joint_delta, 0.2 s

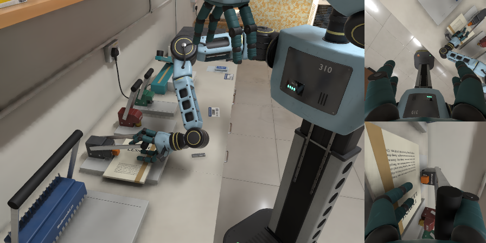R joints 90 33 -134 103 -158 97 -40, 541 -309 87, 67 -66 -34, 24 -24 94, 48, tips 19 -32 131, 19 33 131, -19 33 131, -19 -32 131. L joints 138 -8 -104 37 -44 115 -40, 444 -19 513, 0 0 -100, 0 -100 0, 112, tips 19 66 131, 19 -66 131, -19 -66 131, -19 66 131. Torso joints 754. Camera 804 395 690, -45 -70 -56, -84 54 0

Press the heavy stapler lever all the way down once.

R525522505522517486477497t500499501i500497500m500496500r500500500 L499497500494499502498500
